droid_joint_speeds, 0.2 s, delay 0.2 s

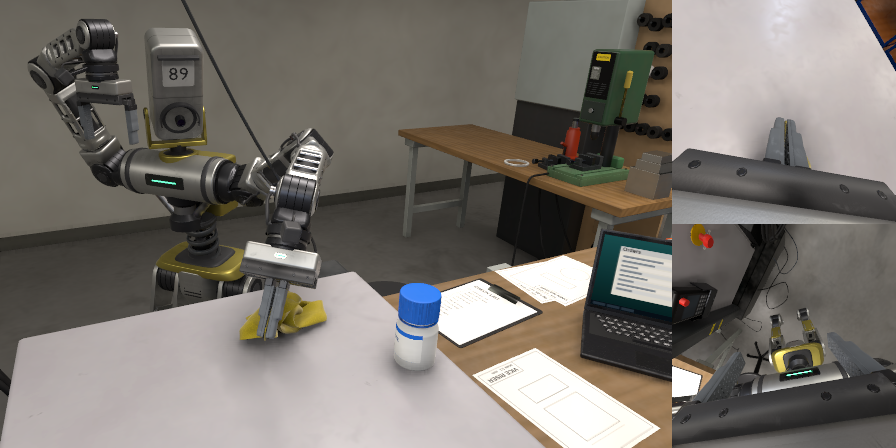R joints 156 8 -103 76 -26 105 -111, 279 6 229, 0 0 -100, 0 -100 0, 110. L joints -40 131 20 53 -39 52 -8, 595 542 54, 61 3 -79, 17 -98 9, 2. Torso joints 442. Camera 1148 834 473, -88 -30 -37, -33 94 2

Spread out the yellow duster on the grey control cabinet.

[0.00, 0.00, 0.00, 0.00, 0.00, 0.00, 0.00, 0.00, 0.00, 0.00, 0.00, 0.00, 0.00, 0.00, 0.00, 1.00, 0.000]
